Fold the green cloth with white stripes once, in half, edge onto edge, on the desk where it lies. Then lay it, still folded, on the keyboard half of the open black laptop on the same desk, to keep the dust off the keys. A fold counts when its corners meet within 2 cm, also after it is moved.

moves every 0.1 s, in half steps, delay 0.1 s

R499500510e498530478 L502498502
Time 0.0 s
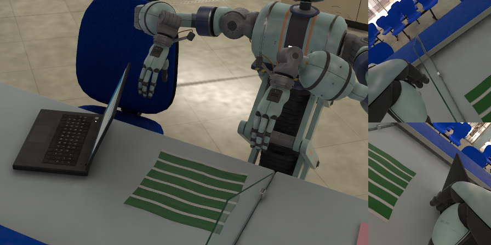C533 R494757689501600500457500410096t515488623i521606624m504606625r487607622e481738787 L570734597500600500542500591096t515512623i521394624m504394625r487393622e656718628

R502504500t500502500i500499500r500498500e495546461 L498506506t500498500i500501500m500501500r500502500
R502510478498498500500t500507502i500496501m500498500e492520453 L491518509t500493502i500504501m500502500
R502514450t500502501i500498501m500497500r500497500 L487534515500498500500t500497501i500503501m500503500r500503500
R504518424498498500500t500503501i500496501m500495500r500496500 L480548518t500497501i500504501m500505500r500504500
R510524406498496500500t500505500i500494500m500495500r500495500 L474562522500498500500t500491502i500506502m500502501r500507500
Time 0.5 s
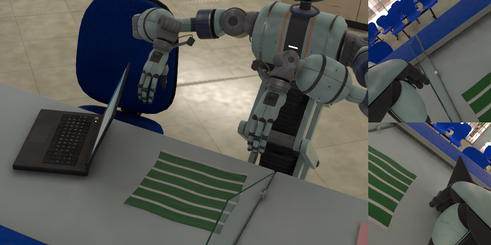C533 R495759681501600500458500409096t515492624i521603625m504604625r488604622e480743779 L567739599500600500541500591096t515508624i521397625m504396625r488396622e655720628

R510526399500496500500t500505500i500494500m500495500r500495500 L470564522500498500500t500499500i500502500m500501500r500501500
R510524399t500507500i500496500m500495500r500495500 L472564524500498500500t500498500i500503500m500503500r500502500
R510524400498496502500t500507500i500495500m500495500r500495500 L474564524500498500500t500500499i500506499m500507500r500504500
R510524400t500506499i500495500m500493500r500493500 L474564524500496502500t500495500i500504499m500510500r500509500
R508526400498498500500t500505499i500495500r500495500 L472564524t500492500i500503498m500511500r500511500e473532508
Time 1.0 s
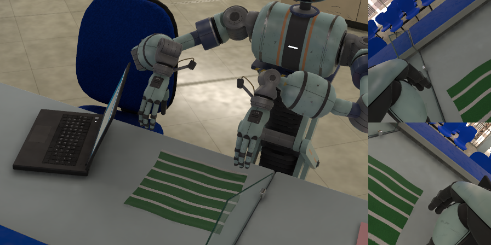C533 R497766652500600500462500408078t515502625i521594625m504596625r488596622e483757748 L559757604500600500539500592083t515503625i521407627m504403626r488403622e650730628

R507532408498498500500t500503500i500495500m500493500r500494500 L474566522500498500500t500490500i500504499m500511500r500511500
R506538424498496502500t500504500i500495500m500495500r500495500 L480566518498498500500t500491500i500507500m500505500r500505500
R504546448i500495500m500495500r500495500 L487568517t500498500i500504500m500505500r500504500
R502556470t500503500i500496500m500495500r500495500 L491566511t500498500i500504500
R503564486t500500499i500499500m500499500 L498568506i500503500m500502500
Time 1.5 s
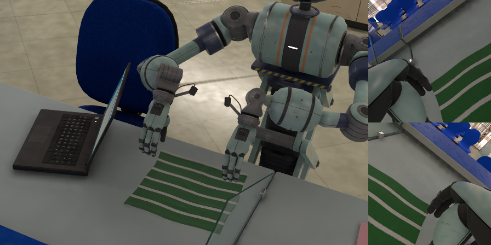C533 R498776631500600500464500407065t515507625i521586625m504587625r488587622e491762730 L553776608500600500537500593064t515493625i521414626m504415626r488414622e646739630

R500570496t500508500i500495500m500498500 L500570504
R500566500t500500499i500499500 L502566504t500501500i500500499m500501500e495532510
R500554502t500503500i500499500 L502552504t500493499i500504499m500503499
R502534504t500499500m500499500 L502532502t500501500i501500500m500500499
R504514504 L502516502t500501500i500500501m500499500
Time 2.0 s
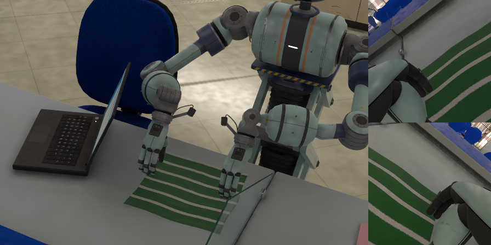C533 R498793629500600499464499407059t515510624i521583625m504585625r488584622e494769732 L553794608500600500537500593056t515489625i521418625m504418625r488415622e646748632

Rt500499500 Lt500502500
R500498502 Li500499500
R500498502
hold
L502496504
R502494504 L502494506
hold
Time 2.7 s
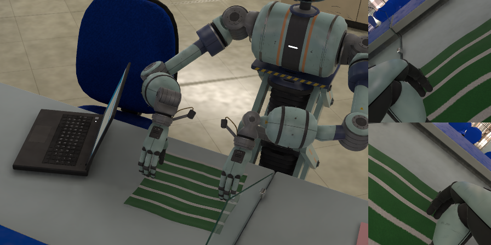C533 R499794630500600499464499407059t515510624i521583625m504584625r488584622e494770733 L553795608500600499537500593060t515490625i521416626m504416625r488415622e646749633

hold
L502498502
R502498502
R504500502 L502500502
R508510503 L500510502500498500500
R512522503500502500500 L498522500500496500500
R510526503 L498526502
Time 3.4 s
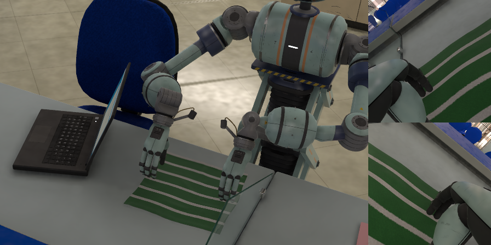C533 R500796630500600499464499407059t515510624i521583625m504584625r488584622e494770733 L553796608500600500536500593060t515490625i521416626m504416625r488415622e646749633

R504524502 L500526502
R500520502 L502520502
R500516502 L502514502
R502512502 L502510504
R502510504 L502510504
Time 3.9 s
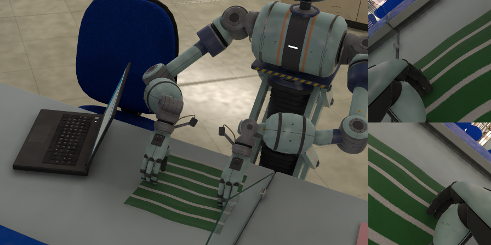C533 R500802630500600499463499407059t515510624i521583625m504584625r488584622e495773734 L552802608500600499535501594060t515491625i521416626m504416625r488415622e645753634

R500508502
R500508502
R500512502
hold
L502512502
Rt500501501i500501500
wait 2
Li500501500
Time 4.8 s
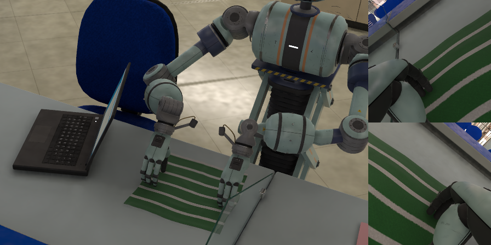C533 R500802630500600499463499407060t515509625i521584625m504584625r488584622e496773734 L552802608500600500535501594060t515490624i521416626m504416625r488415622e645753634

Rt500501500
hold
R500510502500500500500 Lt500499500
R500510502502500500500 L502510502502500498500
Rt500502500
Li499501500
hold
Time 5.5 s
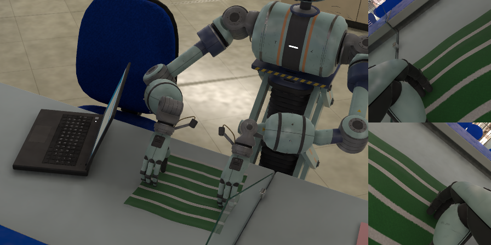C533 R500802630500600500463500407059t515509624i521584625m504584625r488584622e496773734 L552802608500600500535500594059t515490624i521416625m504416625r488415622e645753634

hold
Rt500503500i500497500m500497500r500497500 Lt500497500i500503500m500503500r500503500
Rt500504500m500499500r500494500 Lt501493500m500502500r500506500
Rt500512499i500493500m500497500 Lt501485499i500508500m500504500
Rt501521497i500489499m500495499r500496500 Lt502478497i500512499m500506499r500505500
Rt501522497i500488499m500493499r500497500 Lt501480497i500512499m500507500r500504500
Rt501517497i500488498m500492499r500495500 Lt501486497i500511498m500508499r500506500
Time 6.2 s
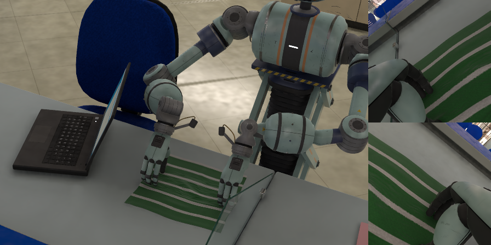C533 R500802629500600500463500407046t515519624i521578625m504581625r488579622e496773734 L552802608500600500535500594042t516478624i521422625m504420625r488421622e645753634

R502510504t501511498i500489499m500492500r500493500 L504510504t500491499i500510499m500507500r500508500
R502510506502500498500t500505499m500493500r500492500 Lt500498500i500506500m500505500r500508500
Rt500505499i500493499m500494500r500493500 L504510504t500497500i500506500m500505500r500506500
Rt500502500i500496500m500496500r500494500 Lt500499500m500504500r500506500
Rt500505499i500495499m500496500r500495500 Lt500494499i500506499m500505500
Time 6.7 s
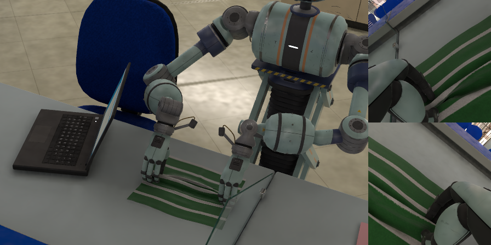C533 R500803630500600499463499407014t516537621i521564623m504568624r488569622e496773734 L552802608500600500535501594017t516464621i520434624m504431624r488432622e645753634

R502510502i500496500m500496500r500496500 Li500505499m500504500r500504500
Rt500506498i500495499m500496500r500496500 Lt500492498i500506499m500504500r500503500
R502510504t500505499 Lt500493498i500505499m500503500r500503500
Rt500505499i500497500m500498501r500497500 L502510504i500504499m500503500r500503500
Ri500497500m500498501r500497500 Lt500495498i500505499r500503500
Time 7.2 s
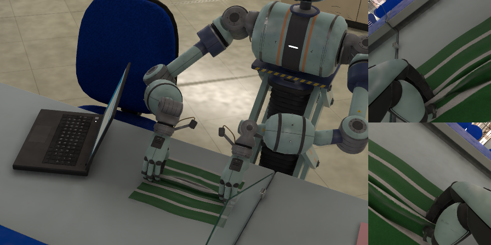C533 R500803629500600499463499407002t516543619i521557622m504562622r488562622e496773734 L552802608500600500535500594002t516457620i520442623m504438623r488438622e645753634

Rt500504499i500496500m500498501 Lt500494498m500502500r500503500
Rt500506498i500495499m500497500r500497500
Li500506499m500502500
Rt501507498i499494499m500498500r500498500 Lt501493498m500502500r500501500
Rr500498500 Lm500502500r500502500
Rm500498500 Lt500492497i500507498m500502500
Rt501508497i500493498m500498500r500498500 Lm500502500r500502500
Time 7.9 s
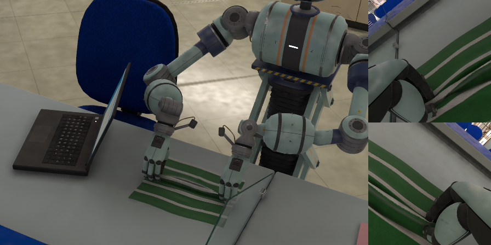C533 R500803629500600499463499407000t516543621i520557624m504557623r488557622e496773734 L552802608500600500535500594000t517457621i521442623m504442623r488442622e645753634

Rt501509497i500492498m500498500 Lt500492497m500502500
Lm500502500
R502504506502500500500m500498500r500499500 L504502504t500491496i500508498
R501486508500500500500t501510496i500491497r500498500 L505484508500500500500m500502499r500501500
R503460510498500502500t501510496m500498499 L505458510498502504500
R505434512496500502500t501511496m500498499r500498500 L505434510496502506500i499508497m500502499r500501500
R507424517496500502500 L507426517496502504500t501491497m500502500
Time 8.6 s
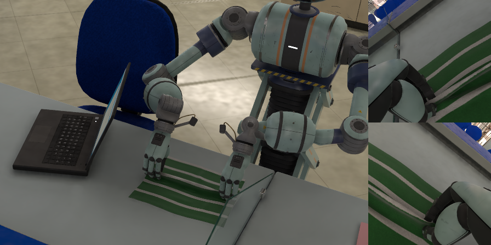C533 R501799630500600498463499407000t516544621i521557624m504555624r488554622e495772735 L553798609499600499536501593000t516456621i521443624m504444623r488445622e646752633

R506428521494498502500i499490497 L508428521498502504500
R506432527494498503500m500498500 L510432531496502506500r500501500e503476492
R505434539492496503500r500499500 L510432545493500509500t501490496i499510497m500502499e505476492
R508434551490492503500t501512495i499489496 L513436561493500509500e506484495
R509438561490492503500m500498499r500499500 L516438574493500511500r500501500e500488498
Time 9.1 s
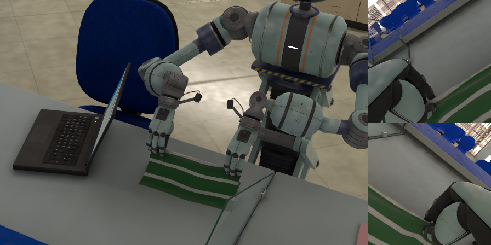C533 R502780636497600492465492407000t516544622i521556625m504554624r488553622e490767738 L554779616493600494537508593000t516456621i521442624m504444624r488446622e649745631

R509442565490492503500 L516442580493500511500
R509446565490492503500r500499500 L516444578493500509500m500503500
R509462561492494503500m500498499 L514460571493502507500
R510488553494498502500 L513488559496504506500t501489496m500503499
R507512537 L509512539500504504500i500511497r500501500
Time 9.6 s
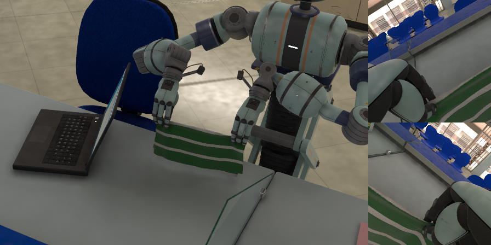C533 R504766653495598482472481406000t516544622i521556625m504553623r488551622e485761753 L558765635483598487536518591000t516456621i521443625m504445624r488447622e648742630

R501526510502500498500 L503526510504500500500i500511496
R496530480506496498500 L497532484506496497500t501488495m501503499e512512499
R488532447510494497500 L491532457507492493500i499511496r500501500
R484528428510494497500 L487528443507490491500
R484528424510492499500 L487530439509488491500
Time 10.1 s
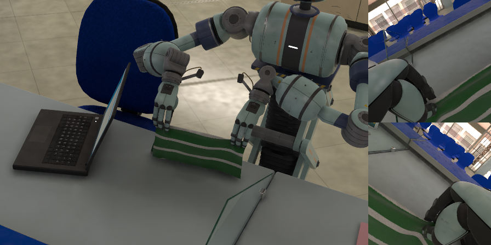C533 R504772651496599485474485405000t516544622i521556625m504553623r488551622e485763754 L558771635484598490535515593000t516456622i521443625m504445624r488448622e648745631

R486530427510492499500 L489530443509488491500
R486532431512492497500 L488534447511490491500t501487495m500504499
R487536435516494497500 L490538449515492491500
R489542439518494497500 L490542451519492491500i499512496m500504498
R489546443520494498500 L492546453519492491500r500501500e477508508
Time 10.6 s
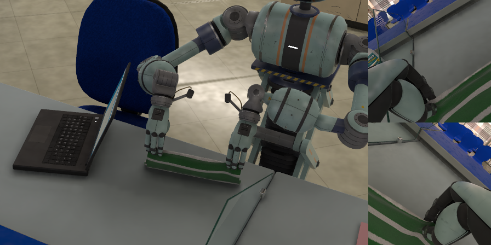C533 R500782631500600498481498402000t516544622i521556625m504553623r488551622e491765733 L555781620494600500526502597000t516456622i521443625m504445625r488448622e646747632

R488548445520494496500 L492548455519492491500e473506510
R490546445520496496500 L492548455519492491500t501486494m500504498
R490546445520496498500 L491548457521492492500
R492544451518494497500 L493544461519494491500
R493536461514496499500 L495536467515496493500
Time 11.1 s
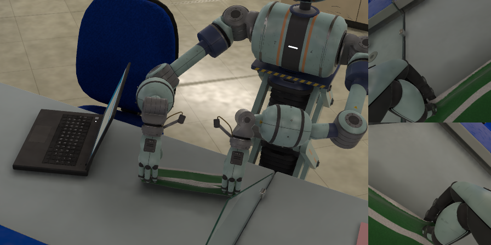C533 R496795615503598519487519403000t516544622i521556625m504553623r488551622e501760712 L552794607502598520518480596000t516456622i521443626m504445625r488449622e639749635

R496522478510498499500 L498522480508496497500
R500508494 L500508494
hold
hold
hold
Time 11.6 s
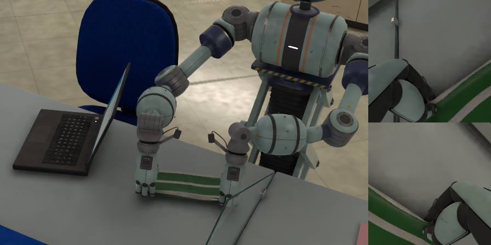C533 R495801609504596527490528404000t516544622i521556625m504553623r488551622e507755702 L551800602504596527514473595000t516456622i521443626m504445625r488449622e634749637

hold
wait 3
R502498504t501510496i499490497m500499500r500501500 Lt501488495i499511495m500503498r500499500
Rt500500499i499498499m500505501r499507500 Lt500499499i499503498m500497500r499493500
Rt499488502i500507500m500511502r499514501 Lt499512502i500494500m500490501r500486501
Rt499483502i500511500m500513501r500511500 Lt499518502i500490500m500488501r500489500
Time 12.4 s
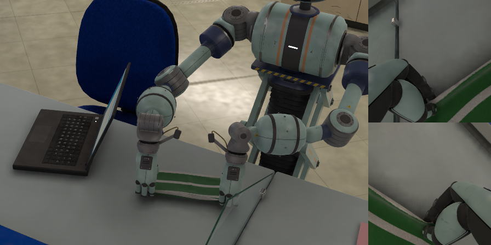C533 R495801609504596527489527404000t516544622i521556625m504554624r488553622e507756702 L551800602504596527514473595000t516456622i521443625m504445624r488447622e634749637

Rt499483503i500511501m500510501r501508499 Lt499518502i500489500r501492499
Rt500491501i500506500r500505499 Lt500509501i500494500r500494499
Rr500504500
hold
hold
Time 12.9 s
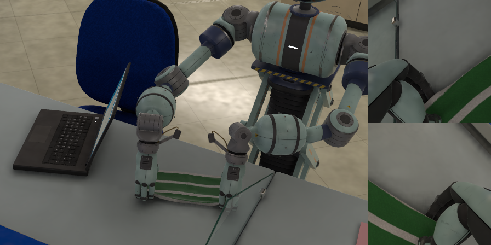C533 R495801609504596527489527404026t515526624i521567625m504567625r487567621e507756702 L551800602504596527514473595027t515474625i521432625m504433626r488433621e634749637

hold
hold
Re507476483
Re501468486
Re501466484
Re503466484
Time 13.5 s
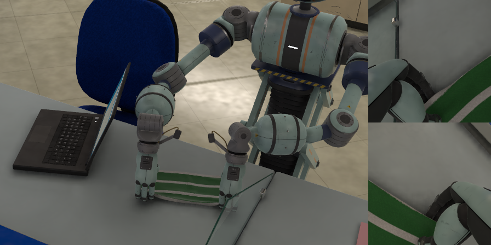C533 R495801609504596527489527404026t515526624i521568625m504568625r488568622e505753703 L551800602504596527514473595027t515474625i521432625m504433626r488432621e634749637

Re505464482
Re508466481
Re510466479
Re512468479
R504494504e516474477
